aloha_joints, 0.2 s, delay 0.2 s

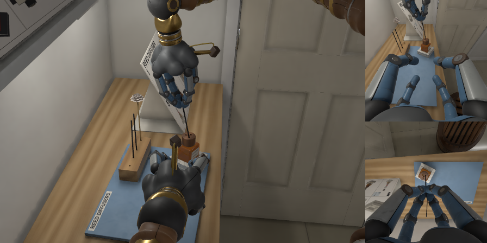R joints 57 94 -93 114 96 -95 2, 582 -295 249, -15 -10 -98, 56 81 -16, 0, tips 0 -10 179, 10 -1 179, 0 10 180, -9 -1 180. L joints 59 73 -118 132 -130 16 -36, 503 -59 186, 21 -89 -41, -62 -44 65, 60, tips 0 40 179, 40 0 179, 0 -40 179, -40 0 179. Torso joints 404. Camera 269 619 787, 27 -80 -53, -94 -33 2
[1.024, 1.282, -2.061, 2.297, -2.270, 0.275, -0.621, 0.31, 0.000, 0.040, 0.179, 0.040, 0.000, 0.179, 0.000, -0.040, 0.179, -0.040, 0.000, 0.179, 0.987, 1.640, -1.626, 1.988, 1.680, -1.653, 0.040, 0.00, 0.000, -0.010, 0.179, 0.010, -0.001, 0.179, 0.000, 0.010, 0.180, -0.009, -0.001, 0.180, 0.404]

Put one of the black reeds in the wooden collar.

[1.024, 1.283, -2.061, 2.297, -2.270, 0.274, -0.621, 0.31, 0.000, 0.040, 0.179, 0.039, 0.000, 0.179, -0.001, -0.040, 0.179, -0.040, 0.000, 0.179, 0.990, 1.632, -1.633, 1.990, 1.669, -1.649, 0.040, 0.00, 0.000, -0.007, 0.177, 0.003, -0.002, 0.176, -0.001, 0.006, 0.177, -0.002, -0.002, 0.176, 0.404]
